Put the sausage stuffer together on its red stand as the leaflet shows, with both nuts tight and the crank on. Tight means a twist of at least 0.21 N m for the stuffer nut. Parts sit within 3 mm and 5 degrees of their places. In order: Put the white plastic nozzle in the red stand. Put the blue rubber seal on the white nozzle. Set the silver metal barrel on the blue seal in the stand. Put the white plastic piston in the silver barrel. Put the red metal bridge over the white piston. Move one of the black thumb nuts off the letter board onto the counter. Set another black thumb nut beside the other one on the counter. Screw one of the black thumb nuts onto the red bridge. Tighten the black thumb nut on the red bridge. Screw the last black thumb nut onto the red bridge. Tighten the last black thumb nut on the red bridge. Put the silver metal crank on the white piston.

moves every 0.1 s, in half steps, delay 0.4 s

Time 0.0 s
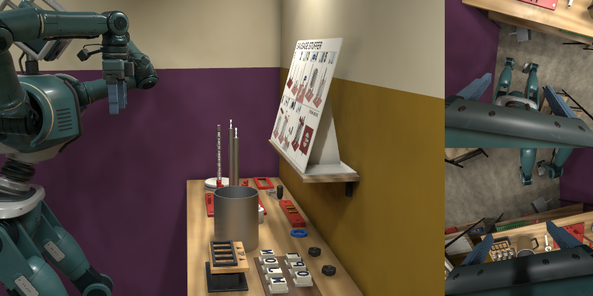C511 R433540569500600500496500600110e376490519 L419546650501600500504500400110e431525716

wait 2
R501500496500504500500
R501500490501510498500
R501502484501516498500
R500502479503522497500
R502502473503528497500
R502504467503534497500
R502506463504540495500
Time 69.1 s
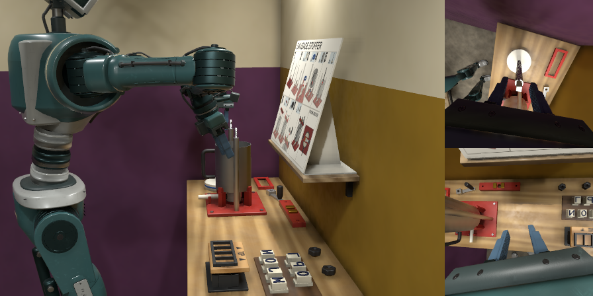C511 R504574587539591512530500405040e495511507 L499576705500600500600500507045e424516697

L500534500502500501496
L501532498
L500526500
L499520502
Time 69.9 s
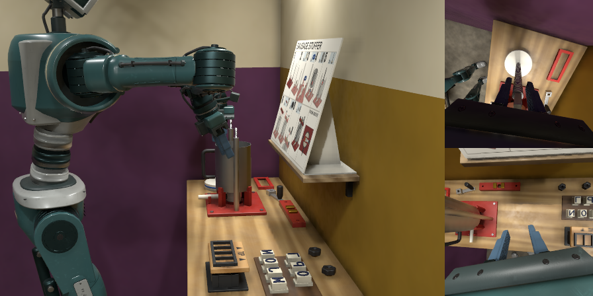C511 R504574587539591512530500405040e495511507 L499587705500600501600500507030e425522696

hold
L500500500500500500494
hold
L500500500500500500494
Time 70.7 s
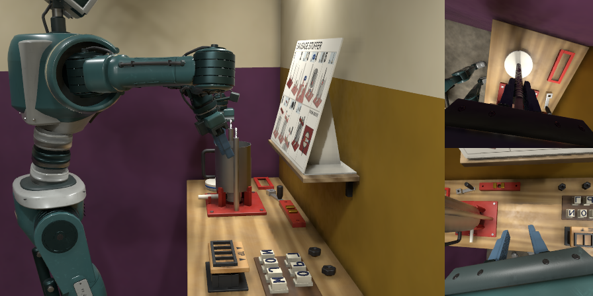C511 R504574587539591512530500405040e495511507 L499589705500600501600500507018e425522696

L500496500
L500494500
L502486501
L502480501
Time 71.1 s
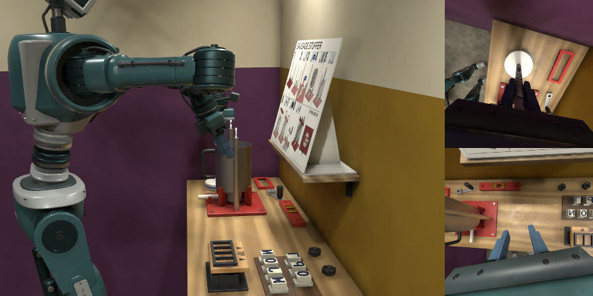C511 R504574587539591512530500405040e495511507 L499589705500600501600500507018e426522696

L503474499
R498500499 L501474498
L498474499
L498482499
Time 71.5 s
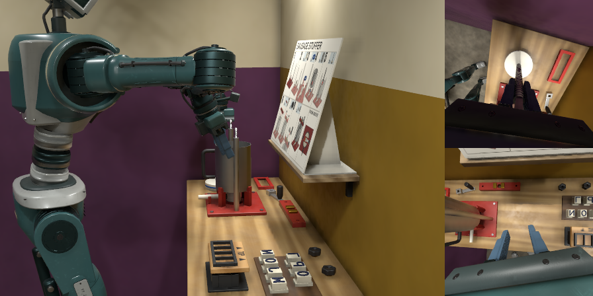C511 R505575587539591512530500405040e495511507 L499588705500600501600500507018e425522696

hold
L501492498
hold
hold
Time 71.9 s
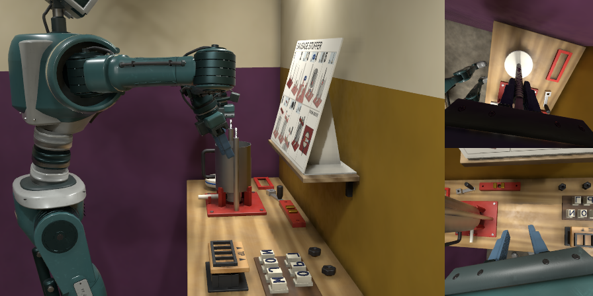C511 R505575587539591512530500405040e495511507 L499584705500600501600500507018e425520696

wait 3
L498486499500500500490
L496476499
L493462496
L492452493500502500500
L490448493
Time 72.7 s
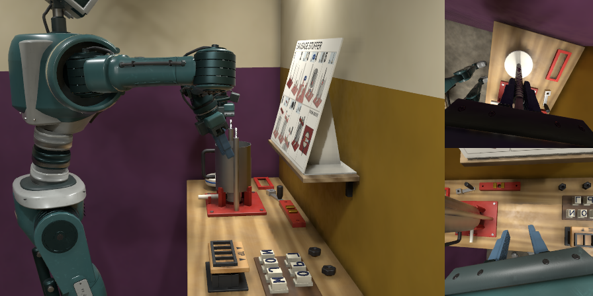C511 R505575587539591512530500405040e495511507 L499583705500600501600500507018e425519696

L490448493499502497500
L489448490499502497500
L489448490500502500500
L490448486
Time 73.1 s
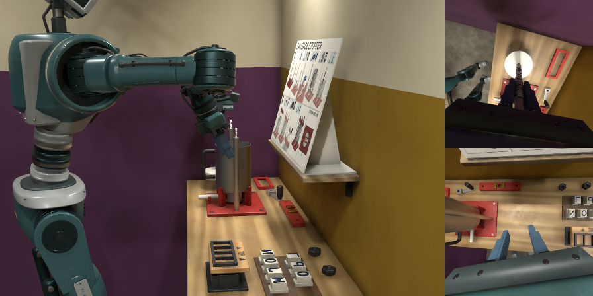C511 R504575587539591512530500405040e495511507 L498575704500600501600500506018e423515698

L490448484500502500500
L490450486
L487454489500504500500
L487454487
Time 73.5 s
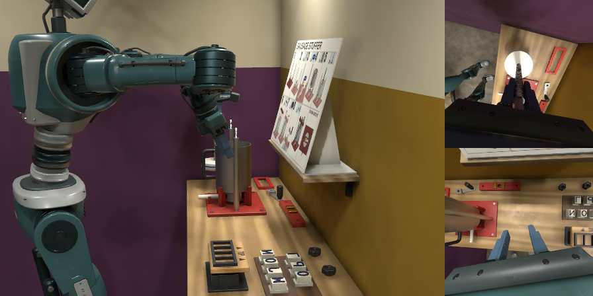C511 R504575587539591512530500405040e495511507 L495567702500600501600500505017e421512700

L487454483501502498500
L486454479
L483456475500502500500e488476505
L483454474
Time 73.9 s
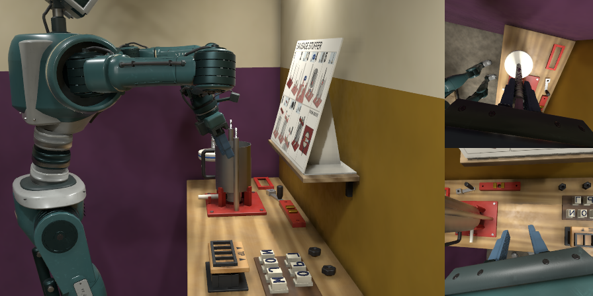C511 R504575587539591512530500405040e495511507 L493557700500600501600500503017e419508702

L483454474500502500500
L485456470
L485458468498502499500
L488458467
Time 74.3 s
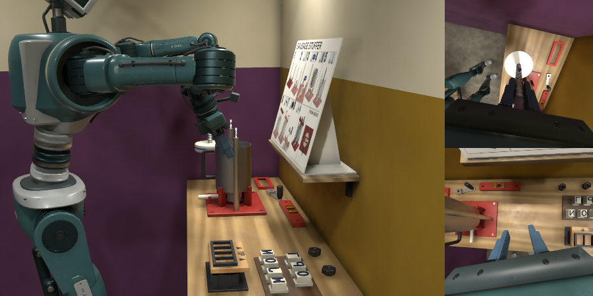C511 R504574587539591512530500405040e495511507 L490548695500600501600500502017e416504703

L488460465500502500500
L491466461503504499500
L493472462
L497474463498502499500
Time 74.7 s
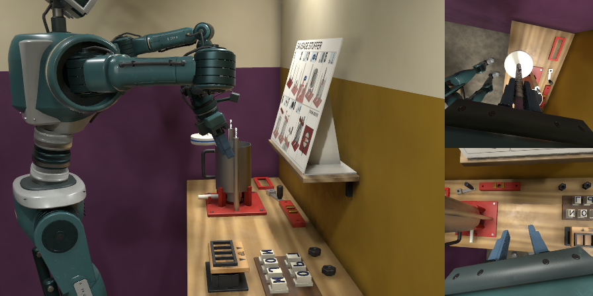C511 R504575587539591512530500405040e495511507 L487540688500600500600500500017e414500703

L500476462
L503478457500502500500
L505480451
L508480448500502500500
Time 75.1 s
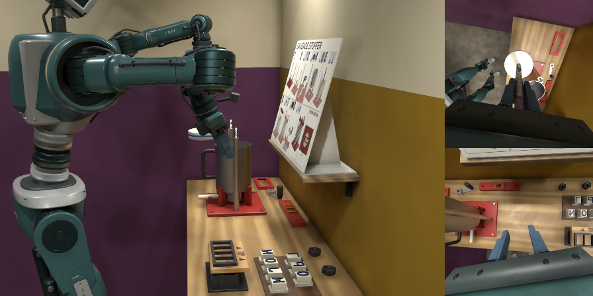C511 R504575587539591512530500405040e495511507 L485534680501600501600499498017e415496702

L512482449500504500500
L513482454
L512484458501502498500
L512486464e518486478
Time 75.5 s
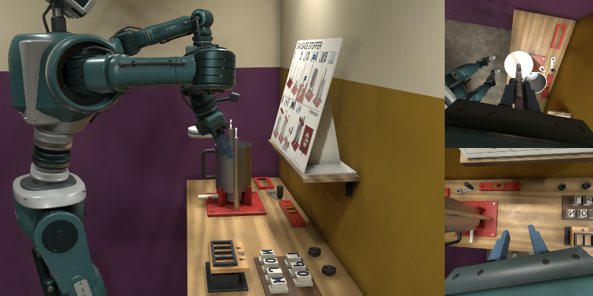C511 R504575587539591512530500405040e495511507 L486531669500600501600500497017e420494698

L512490468500502500500
L517494474
L524496478500502500500
L532498479
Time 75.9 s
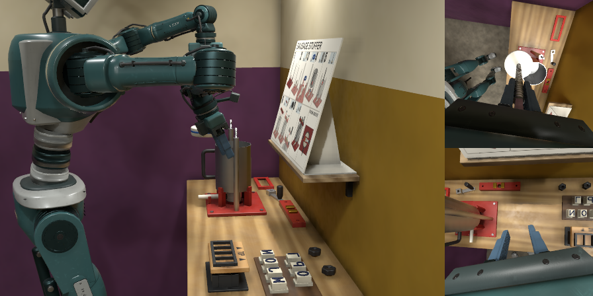C511 R504575587539591512530500405040e495511507 L489529661501600501600499495017e423493694

L537500476
L544502481
L548504488501502498500
L547504492
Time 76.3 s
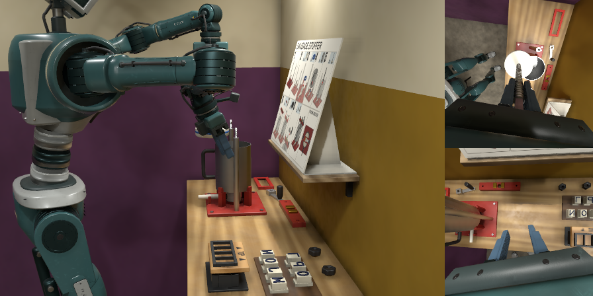C511 R504575587539591512530500405040e495511507 L494529656500600501600500494017e428492689

L542502495500502500500
L531500495
L520500498
L509498499
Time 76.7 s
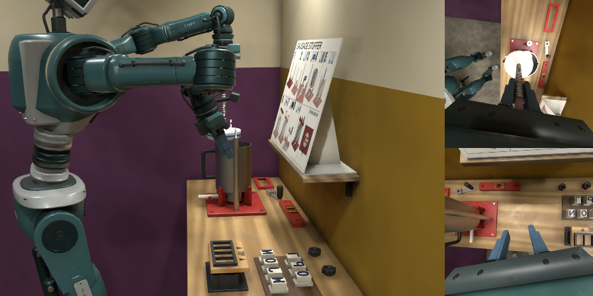C511 R505575587539591512530500405040e495511507 L504531652501600501600499493017e435492681

L502494501
hold
hold
hold
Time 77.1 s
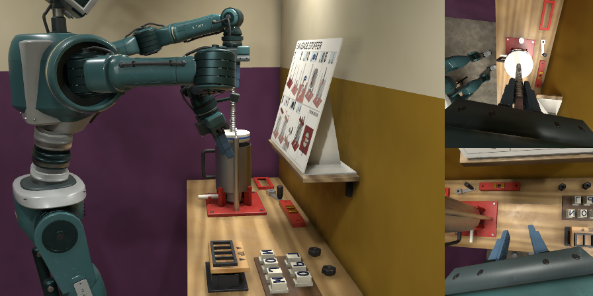C511 R505575587539591512530500405040e495511507 L510532652500600501600500492017e440493672

hold
hold
hold
L498492499
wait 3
L497494497
L495496496
L495500496
L496502499
L497504501
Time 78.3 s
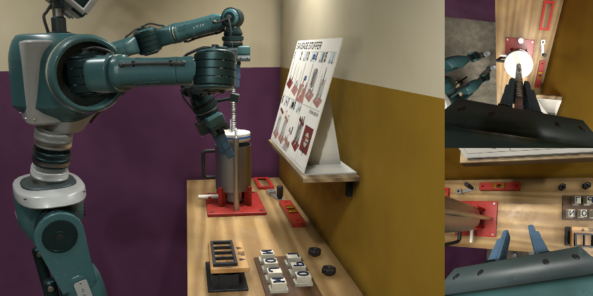C511 R505575587539591512530500405040e495511507 L510532652500600501600500492017e440493672

L497504501
L497504501
L498504499
L498504499
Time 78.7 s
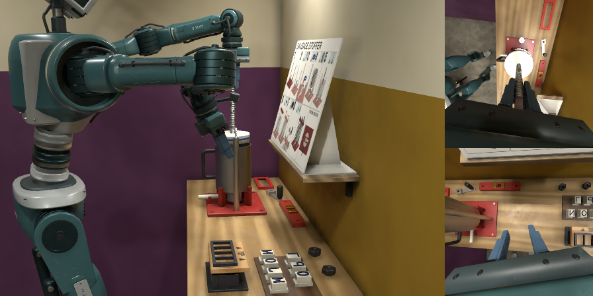C511 R504575587539591512530500405040e495511507 L510533651500600501600500492017e440494673

L498502499
L498504499
L499506497
L499506497
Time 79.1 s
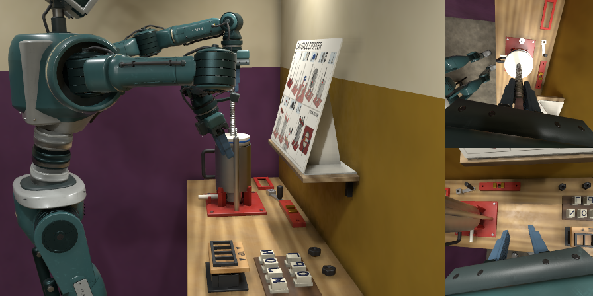C511 R504575587539591512530500405040e495511507 L510536651501600501600499492017e439495674

L500504500
L500502500
L500502500
L498504499
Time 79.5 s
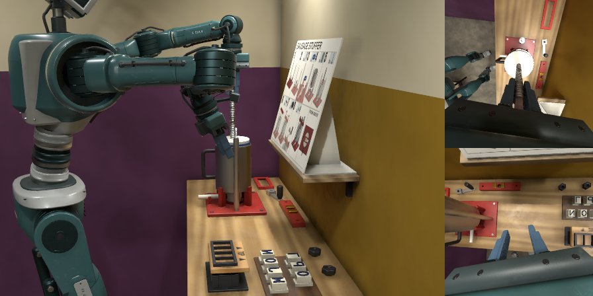C511 R504575587539591512530500405040e495511507 L510538651501600501600500492017e439496675

L500504500
L500504500
L498504499
L496506499
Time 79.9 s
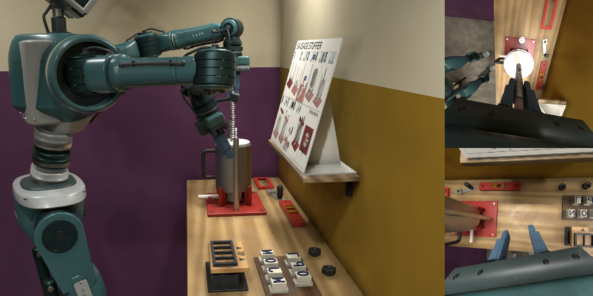C511 R505575587539591512530500405040e495511507 L510541651501600501600500492017e440498675

L496504499
L498504499
L500504500
L501504498
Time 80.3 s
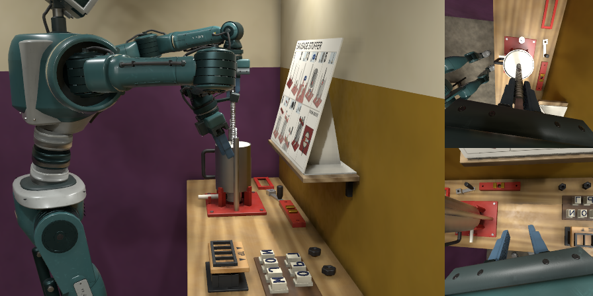C511 R505575587539591512530500405040e495511507 L510543651501600501600500492017e440499676

L499504497
L499504497
L501504498
L501506498
